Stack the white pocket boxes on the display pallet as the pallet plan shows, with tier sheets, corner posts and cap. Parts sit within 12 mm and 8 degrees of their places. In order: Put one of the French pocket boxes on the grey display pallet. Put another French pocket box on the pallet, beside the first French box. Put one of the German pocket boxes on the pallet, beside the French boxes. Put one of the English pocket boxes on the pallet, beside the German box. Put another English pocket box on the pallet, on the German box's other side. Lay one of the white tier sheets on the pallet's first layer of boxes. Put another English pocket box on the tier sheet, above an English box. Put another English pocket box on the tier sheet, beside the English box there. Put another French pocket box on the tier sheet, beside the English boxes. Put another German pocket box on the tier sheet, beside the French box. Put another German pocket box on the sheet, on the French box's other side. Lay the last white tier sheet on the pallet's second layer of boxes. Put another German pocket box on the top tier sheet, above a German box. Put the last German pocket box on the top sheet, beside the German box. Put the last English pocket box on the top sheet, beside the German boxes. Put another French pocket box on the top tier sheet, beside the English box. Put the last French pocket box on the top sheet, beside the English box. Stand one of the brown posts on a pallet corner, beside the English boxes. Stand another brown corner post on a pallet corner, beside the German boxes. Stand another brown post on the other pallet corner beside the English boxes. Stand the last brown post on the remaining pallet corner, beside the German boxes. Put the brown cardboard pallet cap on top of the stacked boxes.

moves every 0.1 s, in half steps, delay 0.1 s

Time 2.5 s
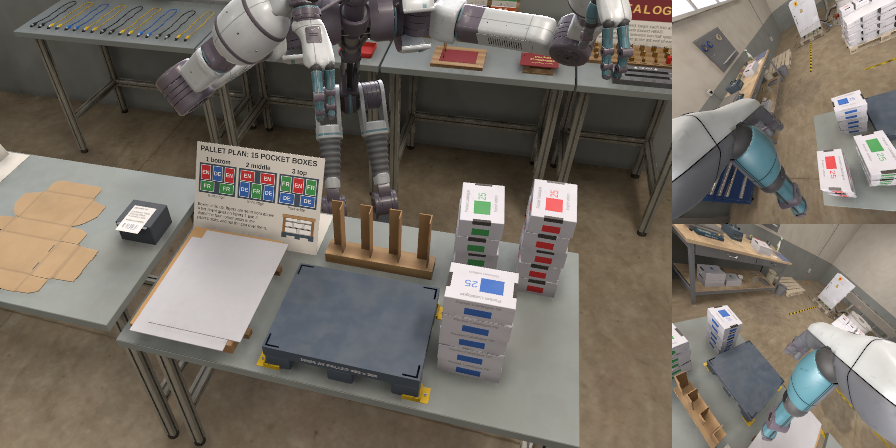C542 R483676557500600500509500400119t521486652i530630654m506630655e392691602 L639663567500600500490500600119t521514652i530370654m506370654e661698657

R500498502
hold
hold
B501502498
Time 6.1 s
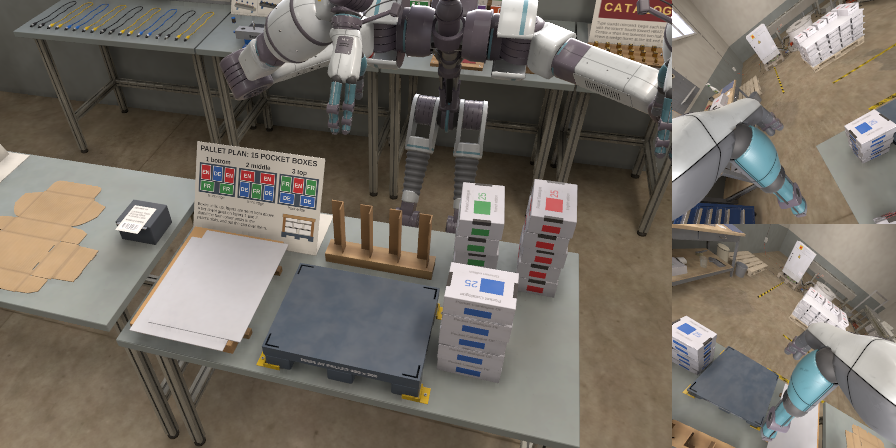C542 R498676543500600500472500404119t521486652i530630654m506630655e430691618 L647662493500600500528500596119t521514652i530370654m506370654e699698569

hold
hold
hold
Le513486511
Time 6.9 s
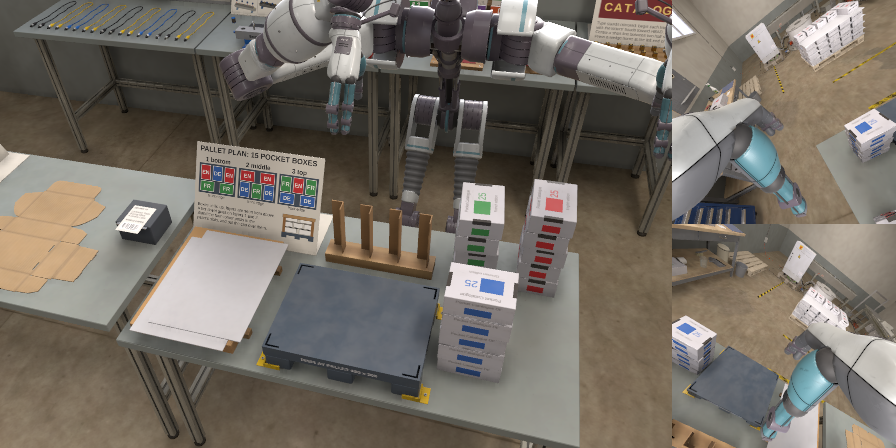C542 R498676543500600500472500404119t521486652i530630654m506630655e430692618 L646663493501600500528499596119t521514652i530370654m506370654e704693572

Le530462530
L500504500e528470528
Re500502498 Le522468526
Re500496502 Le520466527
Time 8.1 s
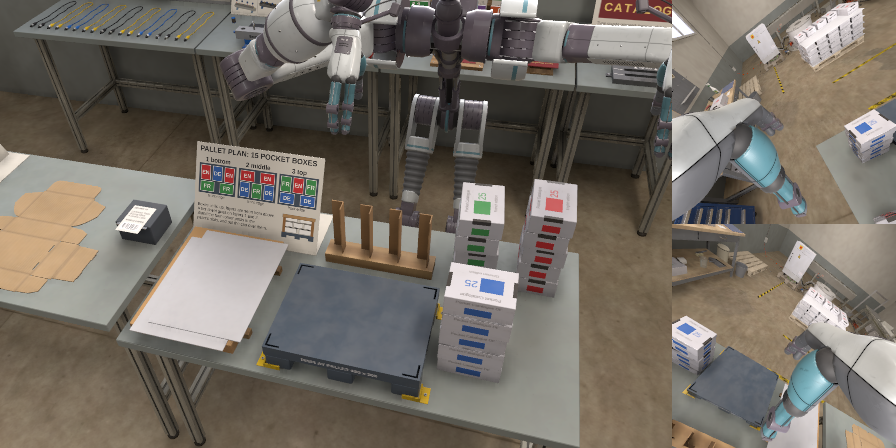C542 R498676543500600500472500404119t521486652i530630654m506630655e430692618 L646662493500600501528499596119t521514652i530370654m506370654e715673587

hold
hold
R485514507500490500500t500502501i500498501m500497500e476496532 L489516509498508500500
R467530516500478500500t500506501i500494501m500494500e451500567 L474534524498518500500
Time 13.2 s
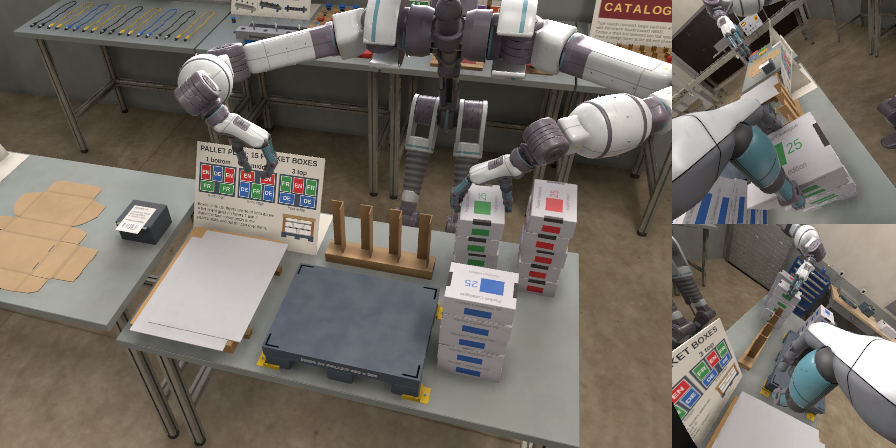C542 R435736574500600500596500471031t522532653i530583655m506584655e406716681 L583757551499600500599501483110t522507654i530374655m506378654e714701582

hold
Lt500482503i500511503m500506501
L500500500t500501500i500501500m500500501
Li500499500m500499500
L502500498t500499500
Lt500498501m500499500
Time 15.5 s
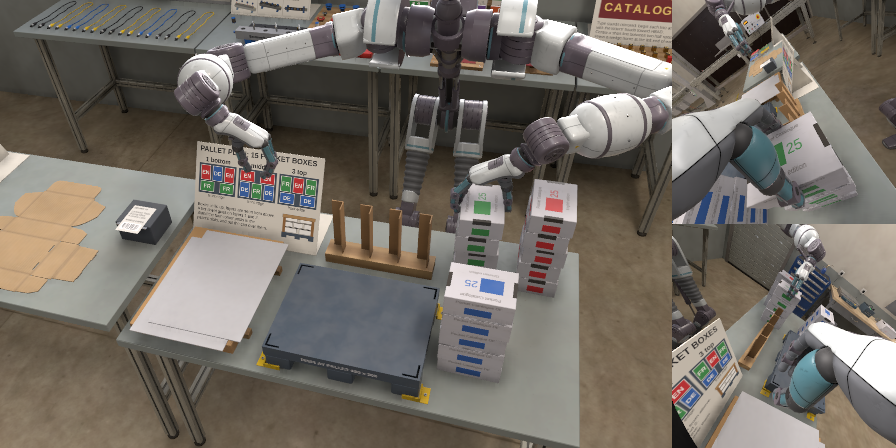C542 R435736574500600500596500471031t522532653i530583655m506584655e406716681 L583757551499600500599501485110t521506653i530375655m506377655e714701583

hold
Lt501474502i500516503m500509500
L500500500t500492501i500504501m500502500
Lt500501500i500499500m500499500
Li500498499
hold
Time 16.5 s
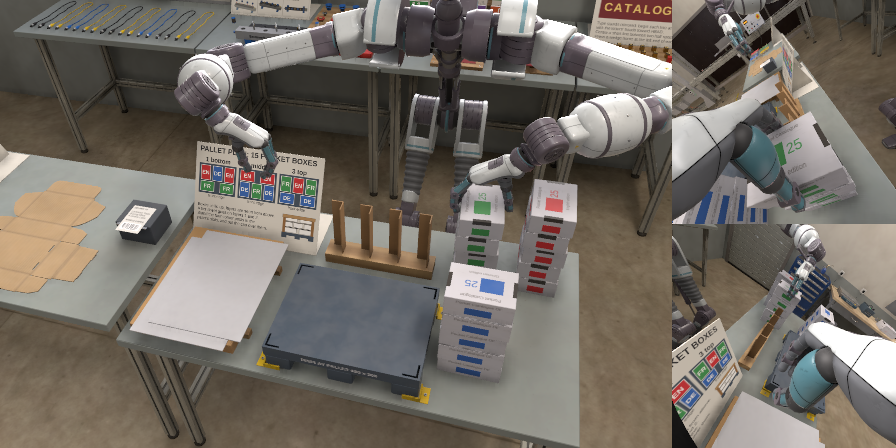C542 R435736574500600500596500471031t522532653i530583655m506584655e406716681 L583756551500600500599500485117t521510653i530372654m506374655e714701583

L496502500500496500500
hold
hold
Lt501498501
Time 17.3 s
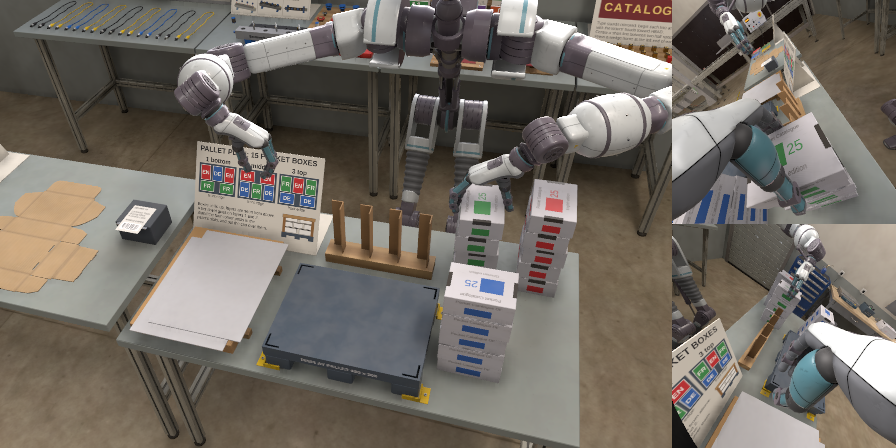C542 R435736574500600500596500471031t522532653i530583655m506584655e406716681 L583757551500600500599500487117t521512652i530376655m506374654e714701582

Lm500505500
Lm500505500
Lt501490503i500509501m500503500
Lt501475505i499518502m500506500
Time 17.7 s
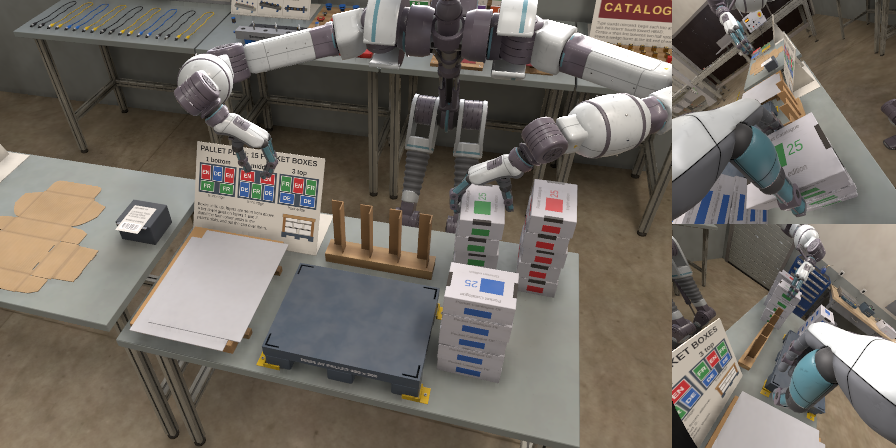C542 R435736574500600500596500471031t522532653i530583655m506584655e406716682 L583757551500600500599500486117t521513652i530374655m506379654e714701582

Lt501462505i499524502m500511500
Lt501461505m500513500
Li500521502m500514500
hold
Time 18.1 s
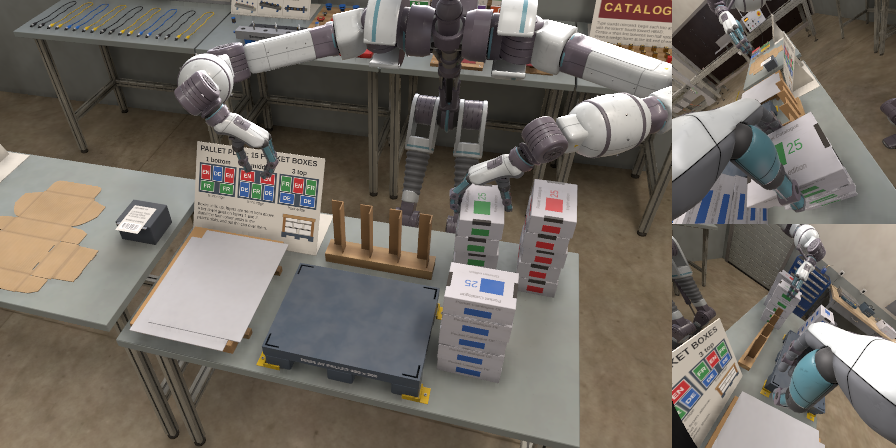C542 R435736574500600500596500471031t522532653i530583655m506584655e406716681 L583757551500600499599500486109t521509653i530380655m506378654e714701582

hold
L488482495500496500500
L475466488500490500500
L446458472500482500500
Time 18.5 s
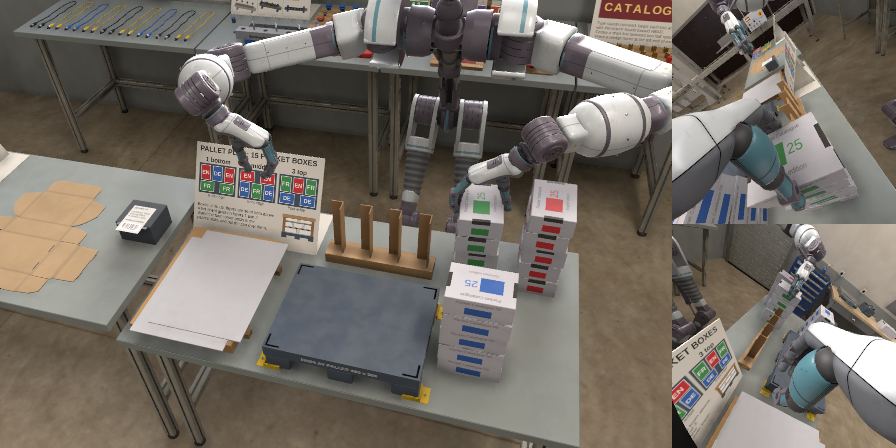C542 R435736574500600500596500471031t522532653i530583655m506584655e406716681 L582755551500600500599500488109t521508654i530380655m506378654e713701582

L423462461500472500500
L399474447500464502500e424482433
L388488440500460502500e411482428
L382502438498458502500e401488427
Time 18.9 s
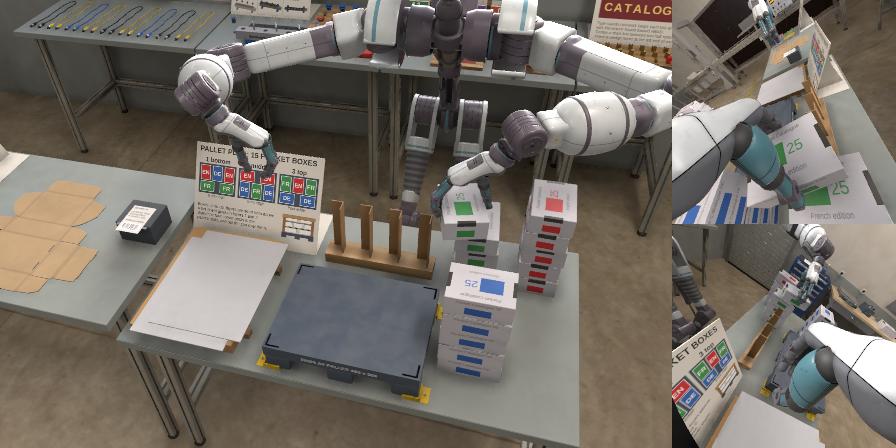C542 R435736574500600500596501471031t522532653i530583655m506584655e406716681 L565750542500600501600500509109t521508654i530380655m506378654e703699572

L380508440498456502500e397494431
L382518442498458502500e392500436
L384528442498458502500t500466503i499522502m500515500e388506442
L386536440496458502500e385512448
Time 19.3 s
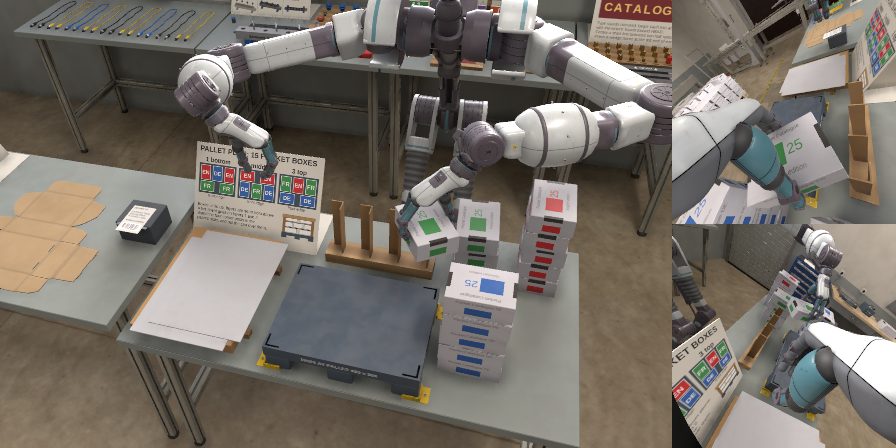C542 R435736574500600500596501471031t522532653i530583655m506584655e406716681 L542753529501600501593499538109t521508654i530380655m506378654e681697557

Re498496504 L388540442496460502500e383520456
L388540442496460502500e378522462
L388538442496460502500e372522467
L388540442496458502500e367528475
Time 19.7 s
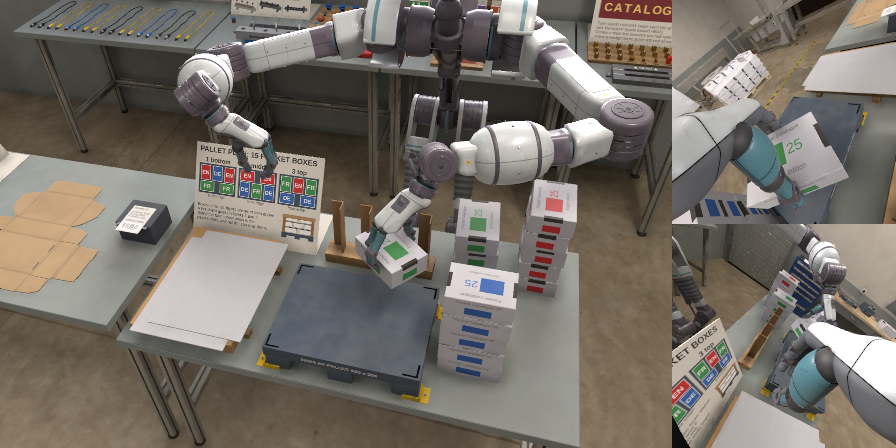C542 R435736574500600500596501471031t522532653i530583655m506584655e406715682 L519762517500600501578499563108t522507654i529380655m505378654e657701548

L388542442498458500500e363528483
L386538440496458502500e358524490
L388542442496460502500t499468503m501515500e352526498
L388542442496460500500e351528510
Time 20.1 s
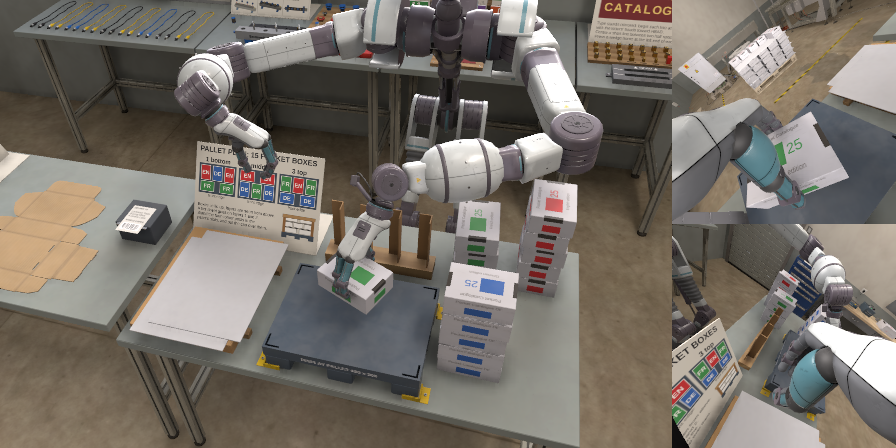C542 R435736574500600501596501471031t522532653i530583655m506584655e406715682 L496772505500600501556499583108t522507654i529380655m505378654e629706544

L390538440496460500500e344526521
L394542445496460502500e345528531
L405548451496464502500e353530540
L428546465496474502500e383528538
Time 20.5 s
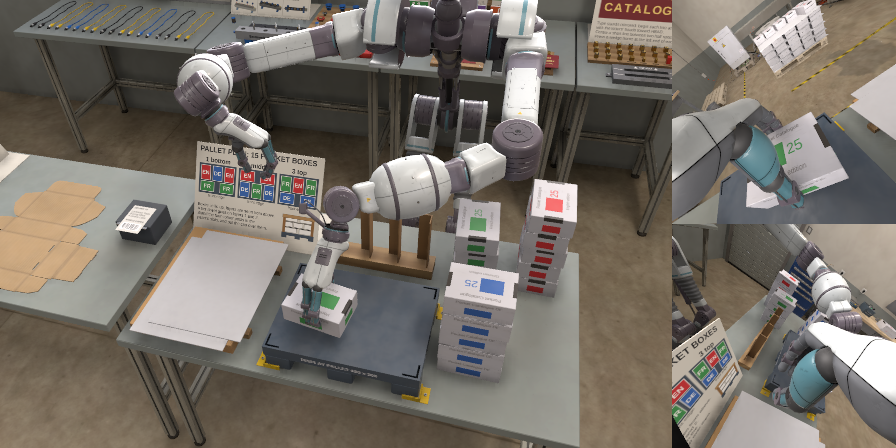C542 R435736574500600500596501471031t522532653i530583655m506584655e406715682 L474781493500600502531498595108t521507654i530380655m506378654e597712548

L455538477494482500500e422522533
L481520487e461514517
L494504494e487506507
L502494498498500502500e500500498
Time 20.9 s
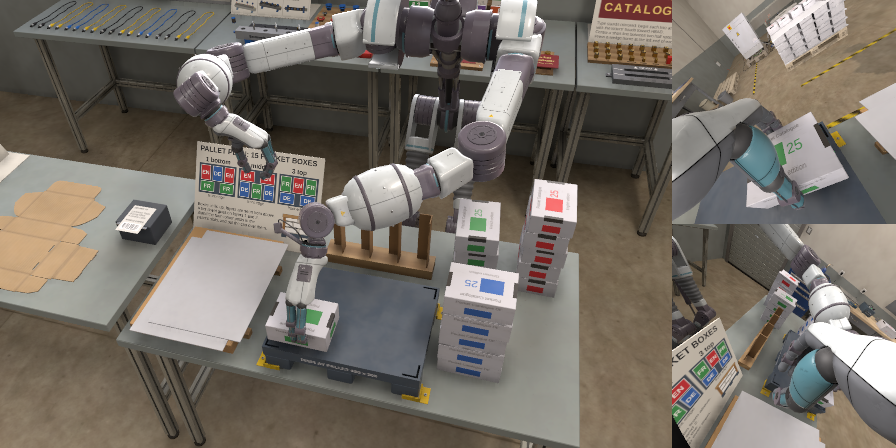C542 R434736574500600500596500471031t522532653i530583655m506584655e406715682 L465789489501600501521499598108t521507654i530380655m506378654e579717555

L502494500e502498498
Le502498498
hold
hold
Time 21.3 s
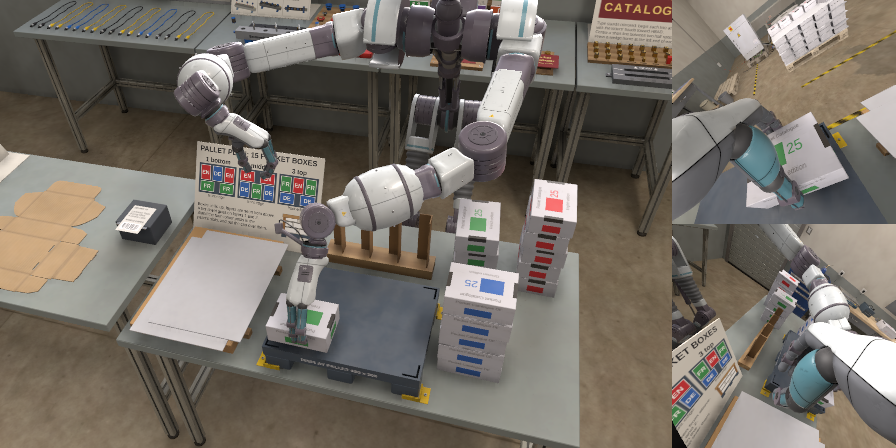C542 R435736574500600500596500471031t522532653i530583655m506584655e406715682 L465789488500600500521500598108t521507654i530380655m506378654e579717555

hold
hold
L502492502
hold
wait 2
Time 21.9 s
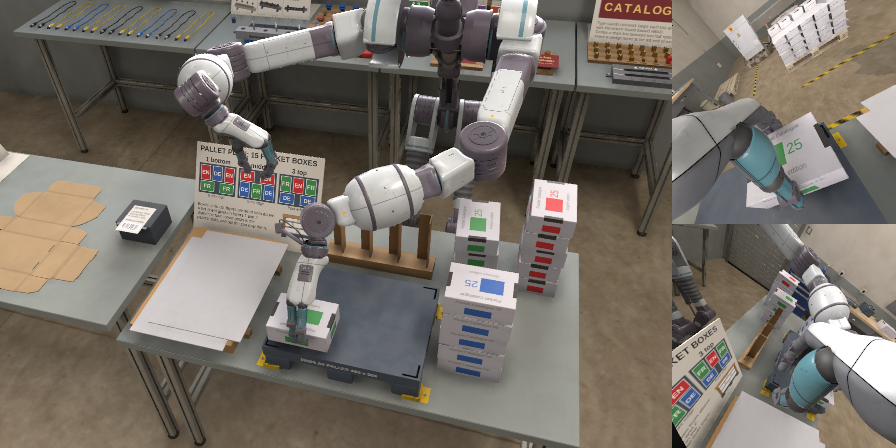C542 R435736574500600500596500471031t522532653i530583655m506584655e406715682 L465789488500600500521500598108t521507654i530380655m506378654e579717554

L502502502498500500500
L504508502t498469503i500523502
L504512502498498498500
L504508500
L500502500498500500500e500514502
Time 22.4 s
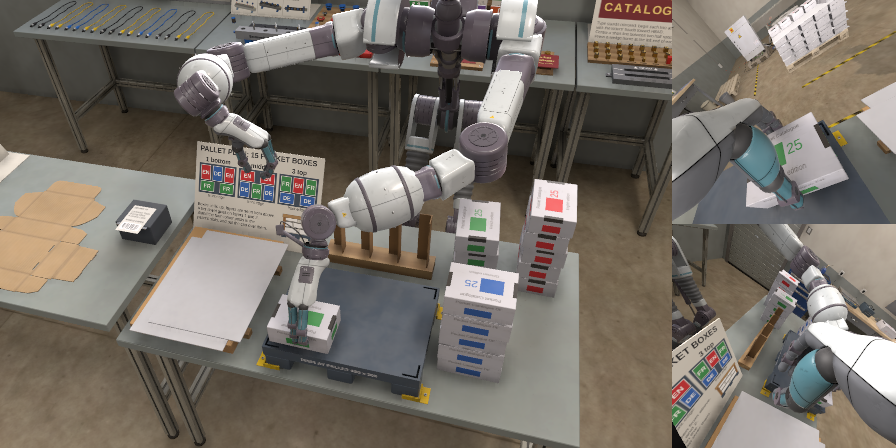C542 R435736574500600500596500471031t522532653i530583655m506584655e406715682 L466791489501600499521501598108t520507654i530380655m506378654e579718555

Le504510500
Lt501469503
hold
L502500502t501477504i499517502m500512501
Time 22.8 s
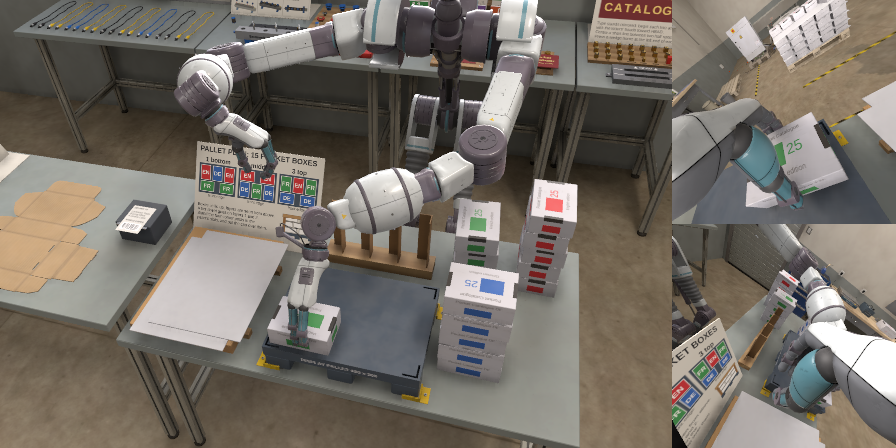C542 R435736574500600500596500471031t522532653i530583655m506584655e406715682 L466792488501600498521502598108t520507653i530380655m506378654e579720555

L502498502t500492502i500506501m500504500
L502496502t500499500i500499500m500499500
Lt500499500
Lm500499500
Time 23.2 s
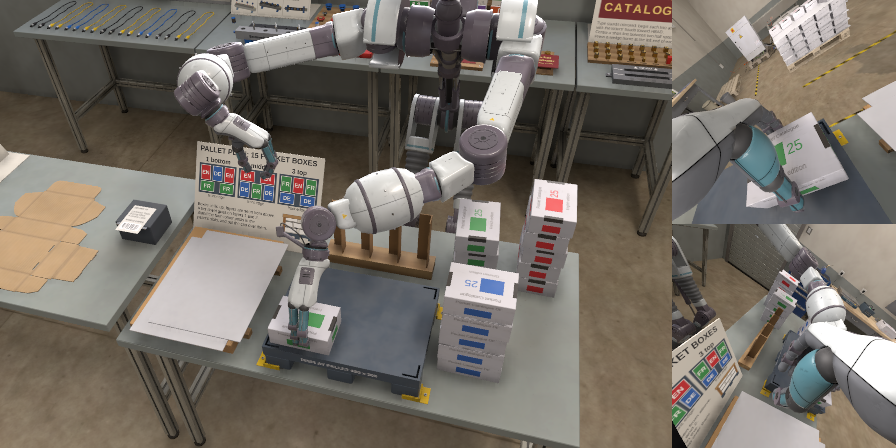C542 R435736574500600500596500471031t522532653i530583655m506584655e406715682 L466792489501600498521502598112t520509653i530378655m506376654e579720555

L500498500t499500500i500500501
Lt500502500i500498501m500497500
Lt501504499i500496499m500493500
Lt502504499i500494498m500495500
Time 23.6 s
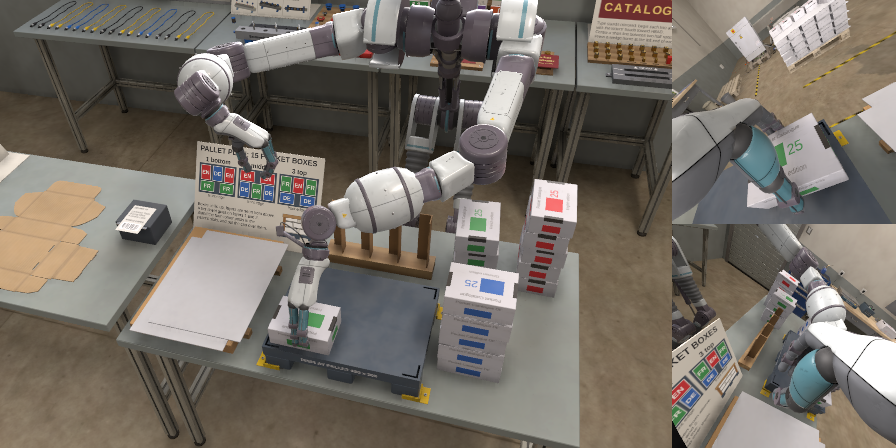C542 R435736574500600500596500471031t522532653i530583655m506584655e406715682 L466791489500600498521502598117t520512652i531375655m506374655e580720555

L500504500i499494498
Lt501501500i499493498
L500502500i500496499
Li500499500
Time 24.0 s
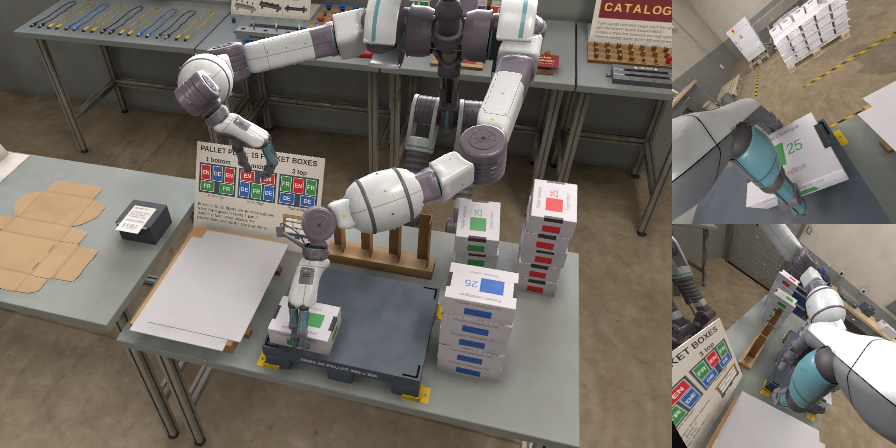C542 R435736574500600500596500471031t522532653i530583655m506584655e406715682 L466792488501600498521502598119t521515652i530370653m506370655e579720555

Li500501500
hold
L500488500
L502468502
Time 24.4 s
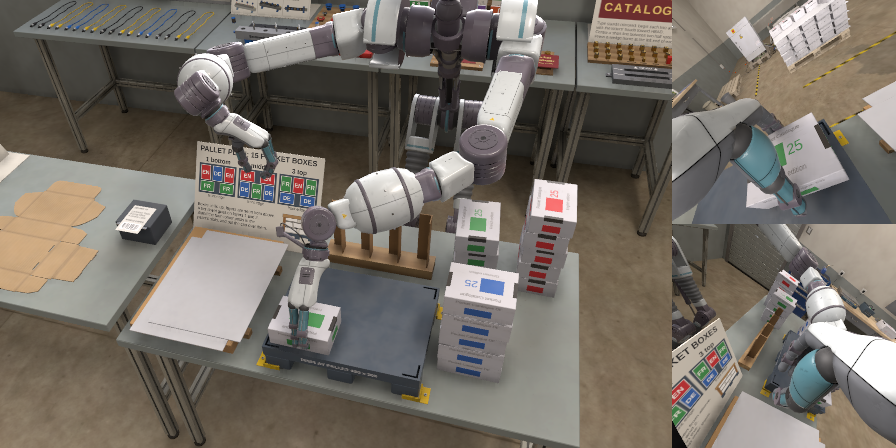C542 R435736574500600500596500471031t522532653i530583655m506584655e406715682 L466792488501600498521502598119t522514652i530372654m506370655e579720555

L517446509500506500500
L539430521500516500500e572460467
L566434535502526500500e611462460
L593448549502536500500e643468458
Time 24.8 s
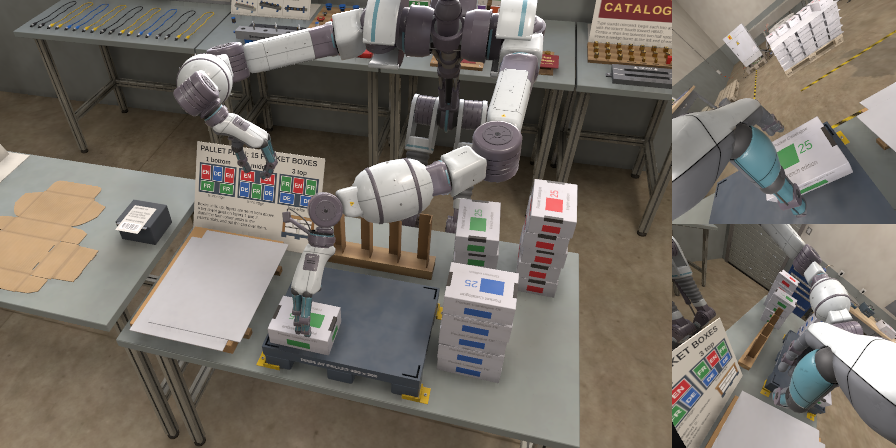C542 R434736574500600500596500471031t522532653i530583655m506584655e406715682 L471780491500600497528503596119t522514652i530375655m506370655e587716551

L610464556502542500500e663478465
L616468560504546500500e666482477
L616466562504546498500e659482491
L616466564504546498500e650478500
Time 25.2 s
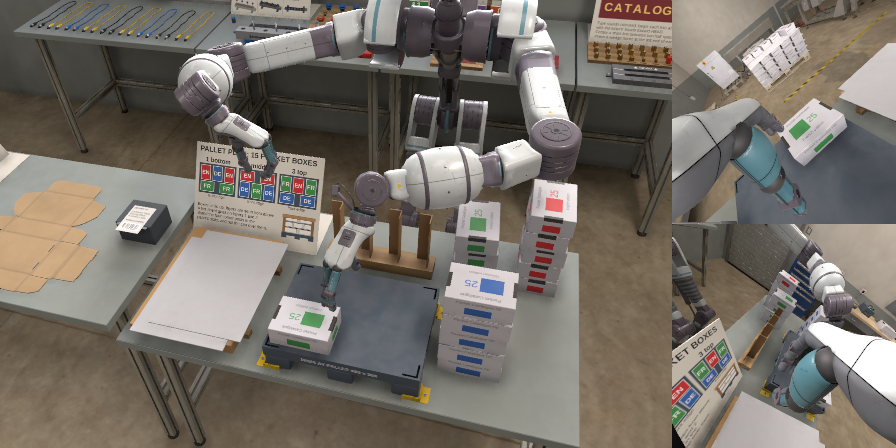C542 R435736574500600500596500471031t522532653i530583655m506584655e406715682 L493773503500600496554503584119t522514652i530375655m506370655e618710544

L616470564504546498500e648480510
L618470562504546498500e643480520
L618468560504546498500e638478528
L616468560504546498500e634478535
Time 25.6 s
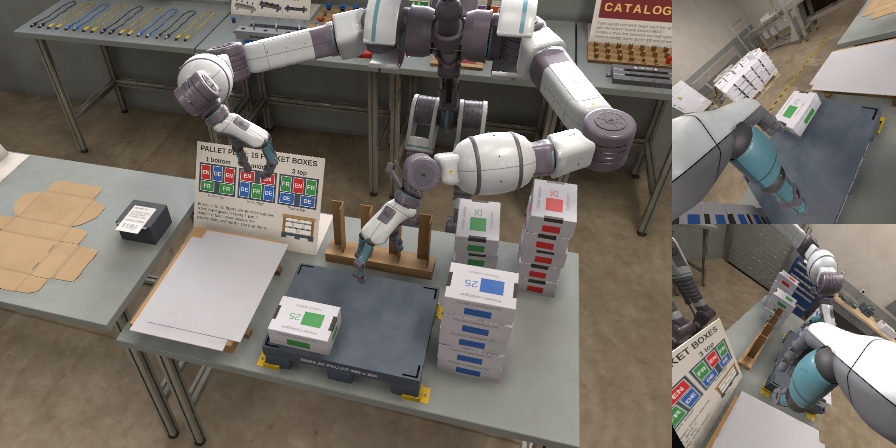C542 R435736574500600500596500471031t522532653i530583655m506584655e406715682 L516766516500600496578503562119t522514652i530375655m506370655e648706546

L616472562506546498500e627480541
L616470562504546498500e625482549
L618474562504546498500e617486554
L618478562504546498500e612490560
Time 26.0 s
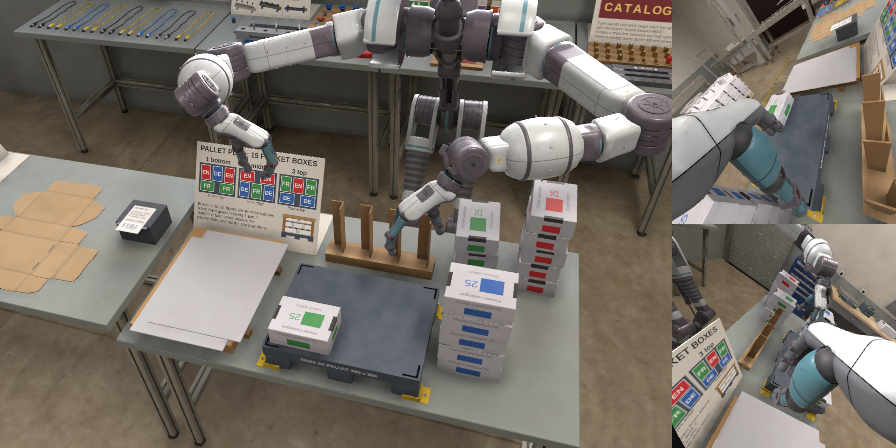C542 R435736574500600500596500471031t522532653i530583655m506584655e406715682 L540760529500600497594502534119t522514652i530375655m506370655e675702554

L618486562504546498500e604496563
L618492564504546498500e598504567
L616496562504546498500e590504568
L610504560504544498500e582504568
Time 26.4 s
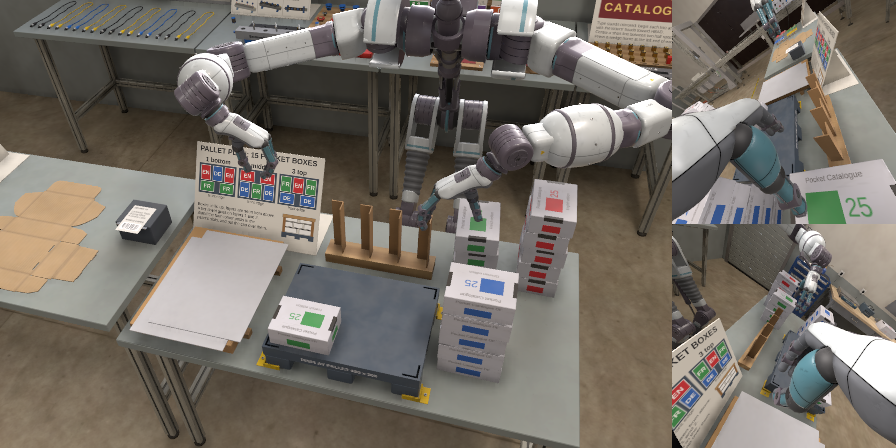C542 R435736574500600500596500471031t522532653i530583655m506584655e406715682 L564757542499600497600501503119t522514652i530375655m506370655e697701567

L593514549504536498500
L568524535504526496500
L541524521504516496500
L517516509
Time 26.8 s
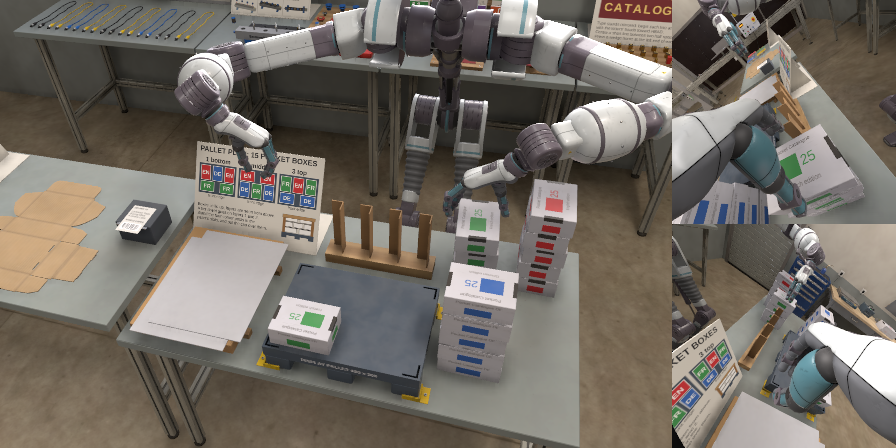C542 R435736574500600500596500471031t522532653i530583655m506584655e406715682 L581760551499600498598500480119t522514652i530375655m506370655e711703579

L504508502502502498500
hold
L500500500
hold
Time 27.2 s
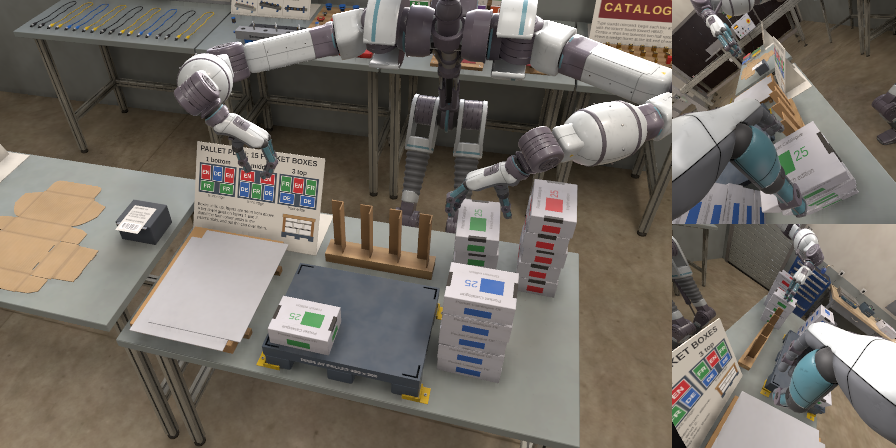C542 R435736574500600500596500471031t522532653i530583655m506584655e406715682 L582762551500600499598500478119t522514652i530375655m506370655e712704581

hold
hold
L502522500500496500500
L504542500500492500500
L504548500
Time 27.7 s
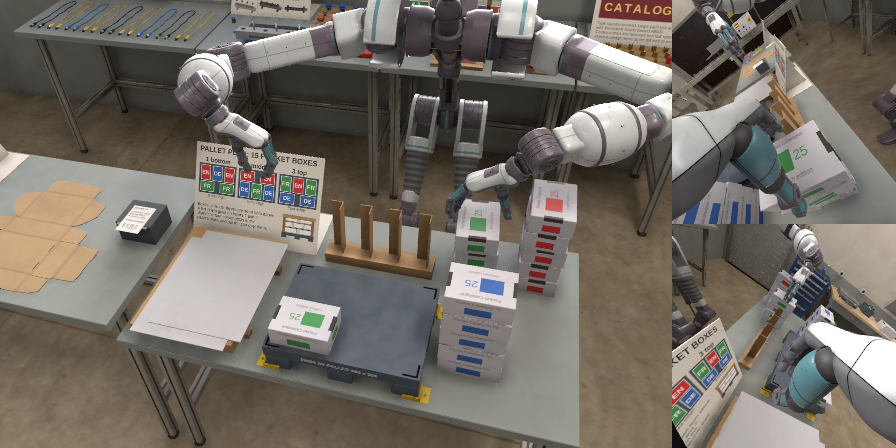C542 R435736574500600500596500471031t522532653i530583655m506584655e406715682 L582764551500600499598500480119t522514652i530375655m506370655e712704581

L502538500
L500522500
Li500496499
hold
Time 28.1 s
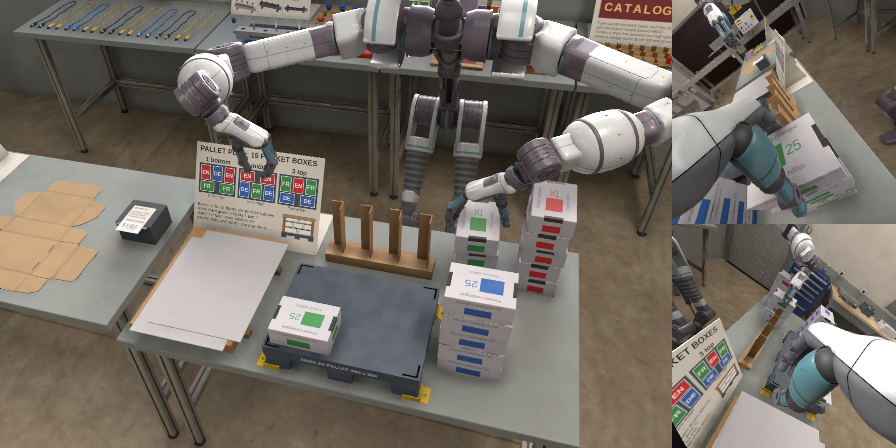C542 R435736574500600500596500471031t522532653i530583655m506584655e406715682 L582770551500600500598500481119t522514652i530373654m506370655e712707581

Li501496499
Lt500494501i501500500m500502500
Lt500491501i500501500m500505500
Lt500492501
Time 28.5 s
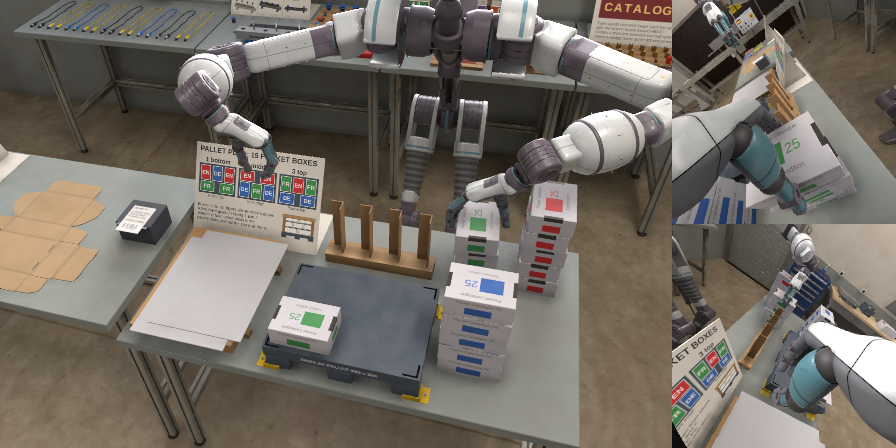C542 R435736574500600500596500471031t522532653i530583655m506584655e406715682 L583771551500600499598500481119t522510653i530370653m506371654e713707581

L500500500t500493500m500505500
Lt500499500m500505500
Lt500498500i500505501m499500500
Lt500485502i500513503m500504500
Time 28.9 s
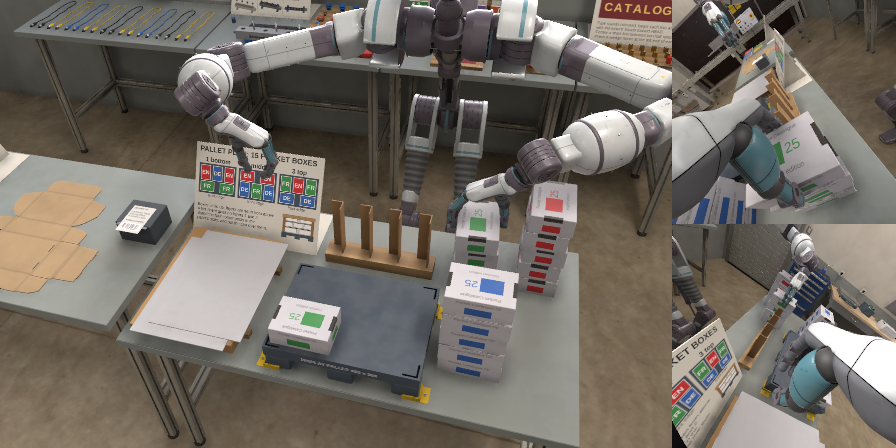C542 R435736574500600500596500471031t522532653i530583655m506584655e406715682 L583771551500600499598500481112t522506653i530371653m506375654e713707581

Lt500471502i500520504m500509501
Lt501461501i499524504m500513501
Lt501462500
Lt501461499m500514500
Li500523503
hold
L498496498500498500500
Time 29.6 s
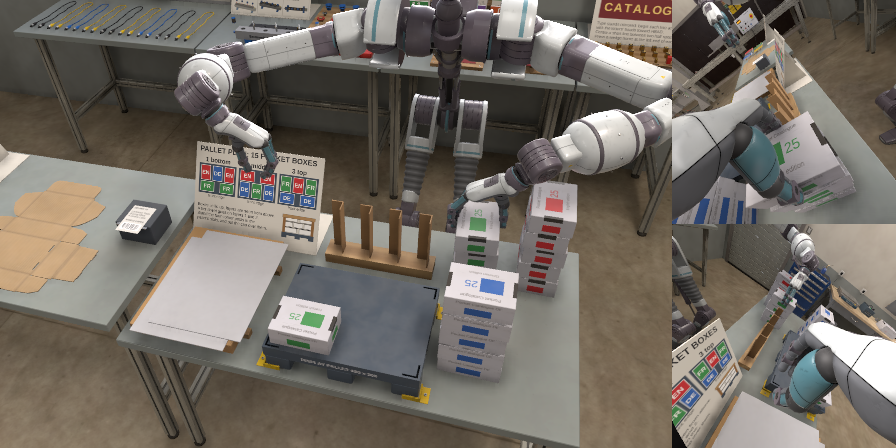C542 R435736574500600500596500471031t522532653i530583655m506584655e406715682 L583771551500600500598500481106t522503653i530377655m506376655e713707582

L494478494500496500500
L487454487500492500500e495480492
L472424470500482500500e481466479
L455404451500472500500
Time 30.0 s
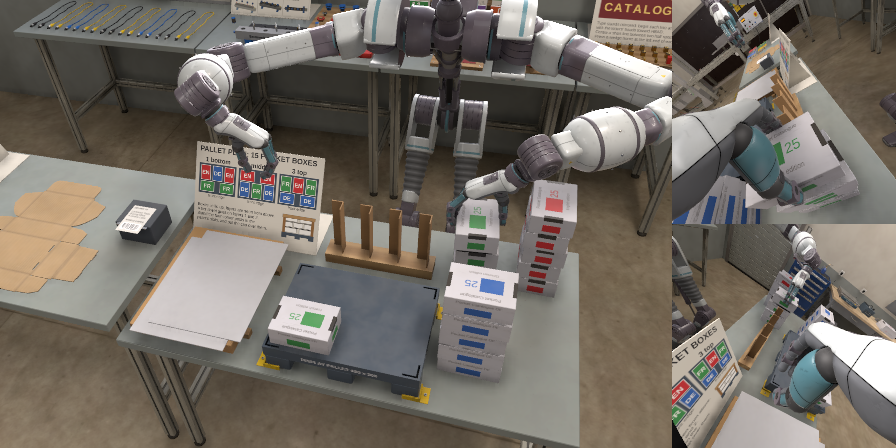C542 R435736574500600500596500471031t522532653i530583655m506584655e406715682 L581766549500600500599500486106t521503653i530377655m506376655e712706581

L440400434500464500500
L431408425500458500500
L429416419500454500500e437460448
L428420417498452502500e433456449
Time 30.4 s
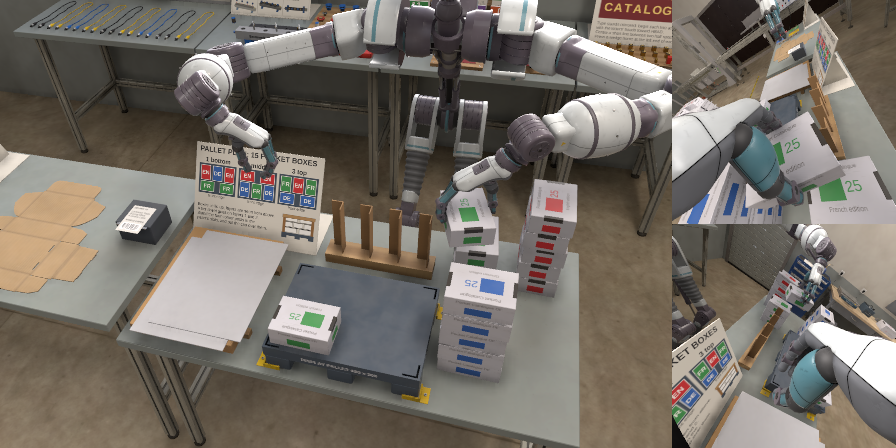C542 R435736574500600500596500471031t522532653i530583655m506584655e406715682 L569747536500600501599500512106t521503653i530377655m506376655e704699572

L424432413496450502500e427458449
L418448410498448500500e418464446
L414468406498446500500e408470445
L412484404496446500500e403474449
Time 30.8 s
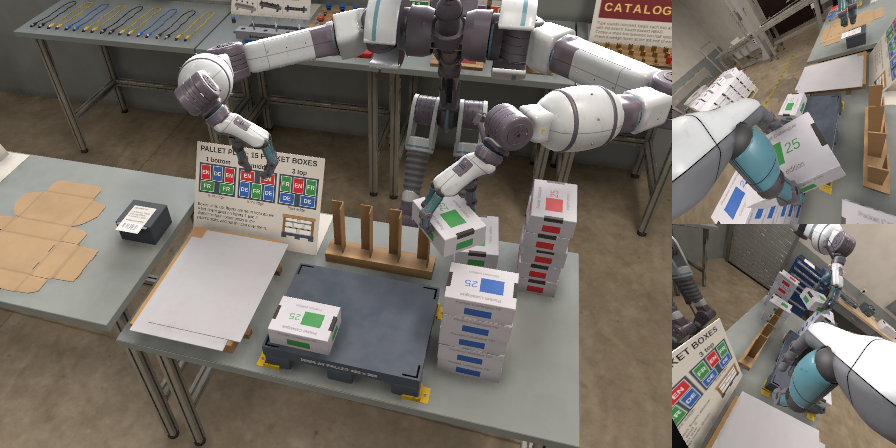C542 R435736574500600500596501471031t522532653i530583655m506584655e406715682 L553735518500600501589499546106t521503653i530377655m506376655e688691561

L415494402496444500500e397478453
L415494402496444502500e391484456
L416500404496446502500e380484460
L418510408496448500500t503461500i499522503e378490466
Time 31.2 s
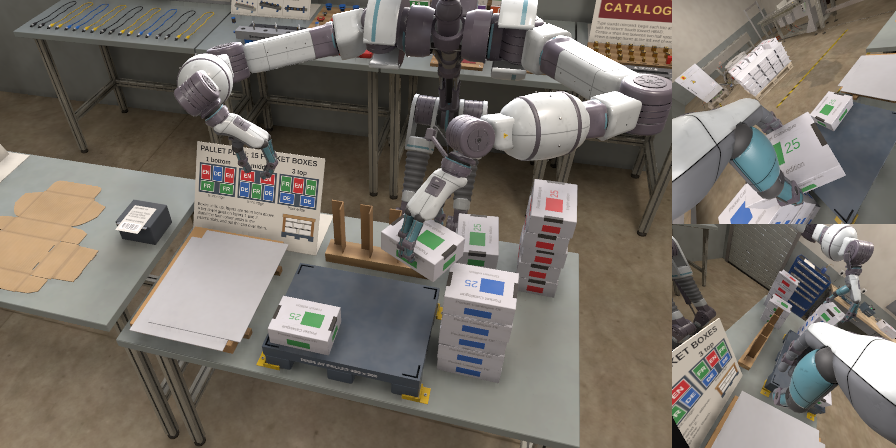C542 R435736574500600500596501471031t522532653i530583655m506584655e406715682 L536735498500600502564499577106t521503653i530377655m506376655e666686551

L427530419496454500500e386504472
L440558436496462500500e405524479
L461592453496472498500e433540487
L476614468496480500500e451552491
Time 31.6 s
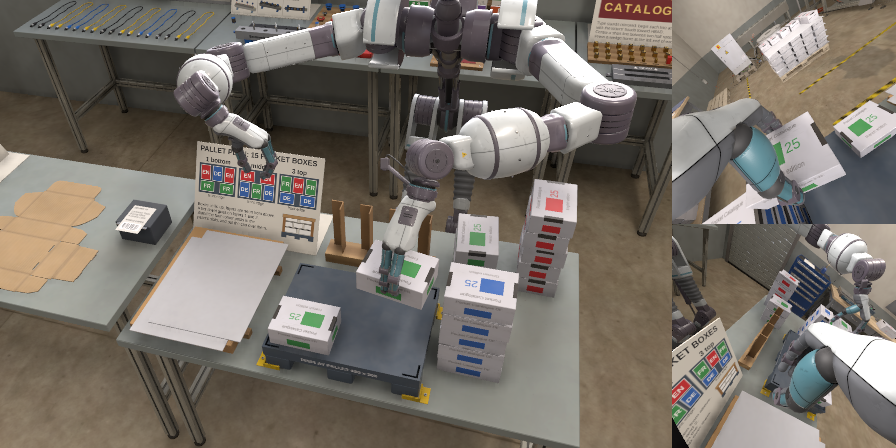C542 R434736574500600500596500471031t522532653i530583655m506584655e406715682 L521743482500600501538499593106t522503653i530377655m506376655e643687545

L483628479496486500500e462562493
L487632483496490500500e466568496
L487630485496492500500e466566498
L489620487498492500500e470562502
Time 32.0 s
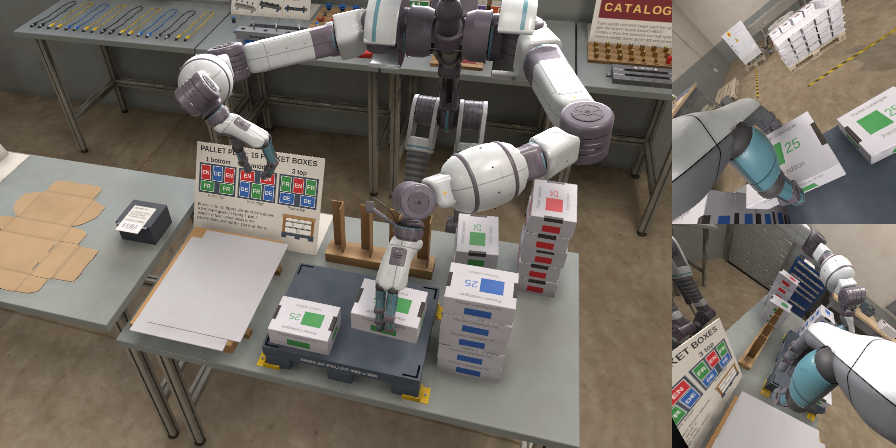C542 R435736574500600500596501471031t522532653i530583655m506584655e406715682 L518766478500600501529500596106t522503653i530377655m506376655e634699544

L492598493e476552502
L498568496498498500500e488536503
L502534498e496520502
L502510500t501461499i499521502e498508500
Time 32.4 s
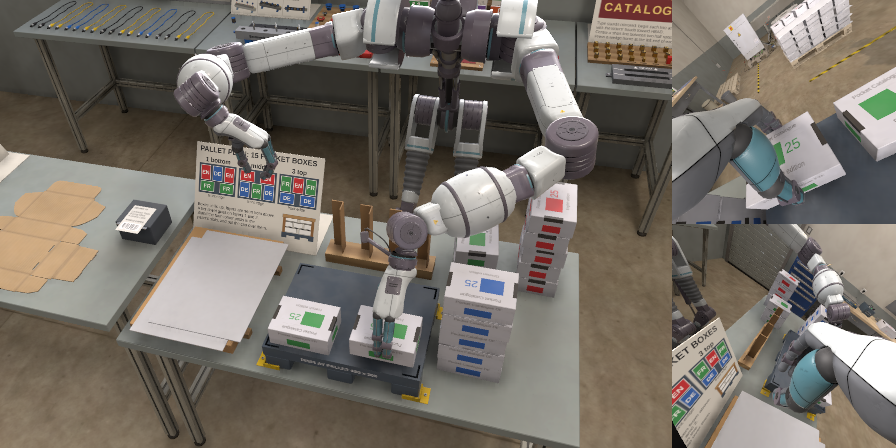C542 R434736574500600500596500471031t522532653i530583655m506584655e406715682 L516787475500600500525500597106t522503653i530377655m506376655e628710544

hold
hold
hold
hold
hold
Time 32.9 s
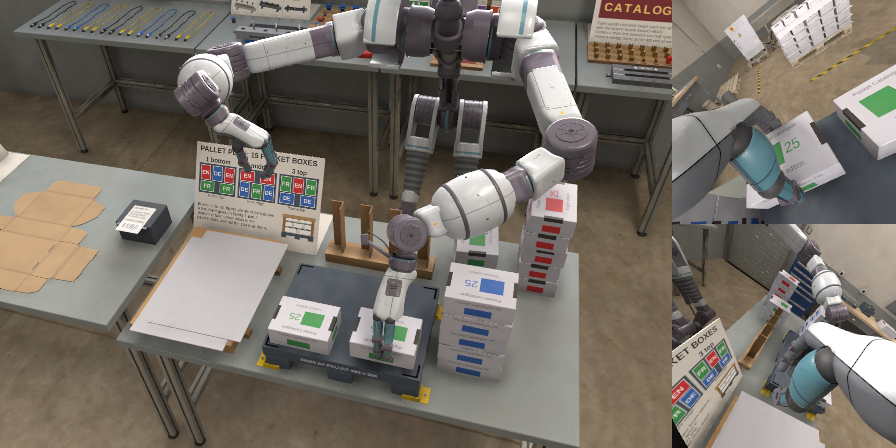C542 R435736574500600500596500471031t522532653i530583655m506584655e406715682 L516789475500600500525500597106t522502653i529377654m506376654e628711544

hold
L500492502t500462499
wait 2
L502494502
hold
